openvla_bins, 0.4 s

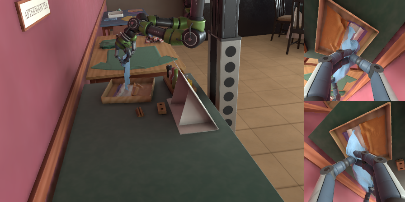R -155 -306 1858, -13 94 31, 93 23 -30, 0, tips 0 -6 142, 12 5 144, -12 6 144. L -178 -239 1700, -10 79 61, -95 11 -30, 0, tips 0 -2 143, 12 -14 146, -12 -18 145. Base. Camera 743, -7 -90 -42

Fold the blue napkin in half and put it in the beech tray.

127 143 136 127 131 126 0 128 128 128 128 128 128 128 128 128 126 141 136 128 130 127 0 128 128 128 128 128 128 128 128 128 128 128 128
